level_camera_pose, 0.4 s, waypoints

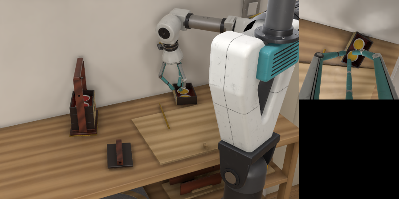R 104 809 1511, 15 97 20, 98 -16 7, 23, tips 0 -18 199, 15 9 199, -16 9 199. Base. Camera 878, -1 50 87, 100 1 0
R526702628515597520598484507023t500500500i500500500m500500500 B500500500

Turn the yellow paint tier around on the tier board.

R525712628513598515599486508024i499499500
